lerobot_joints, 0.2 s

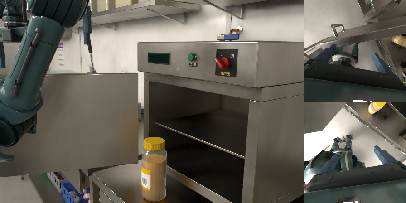R joints 21 144 23 100 -23 115 -152, 213 -291 1420, 0 0 -100, -1 -100 0, 110. L joints 125 1 -74 74 -58 113 -96, 348 -52 1341, 0 0 -100, 0 -100 0, 110. Torso joints 467. Camera -478 -643 1405, 97 17 -20, 17 -99 1
{"right_j1.pos": 21.4, "right_j2.pos": 143.7, "right_j3.pos": 23.4, "right_j4.pos": 99.8, "right_j5.pos": -23.4, "right_j6.pos": 114.7, "right_j7.pos": -152.4, "right_grip.pos": 100, "left_j1.pos": 124.9, "left_j2.pos": 1.3, "left_j3.pos": -74.5, "left_j4.pos": 73.6, "left_j5.pos": -58.4, "left_j6.pos": 112.6, "left_j7.pos": -96.3, "left_grip.pos": 100, "t1.pos": 466.6}

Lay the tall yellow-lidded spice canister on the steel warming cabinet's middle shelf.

{"right_j1.pos": 19.5, "right_j2.pos": 136.6, "right_j3.pos": 25.1, "right_j4.pos": 102.5, "right_j5.pos": -29.6, "right_j6.pos": 114.1, "right_j7.pos": -149.2, "right_grip.pos": 100, "left_j1.pos": 125.0, "left_j2.pos": 1.4, "left_j3.pos": -74.4, "left_j4.pos": 73.5, "left_j5.pos": -58.4, "left_j6.pos": 112.6, "left_j7.pos": -96.3, "left_grip.pos": 100, "t1.pos": 465.7}
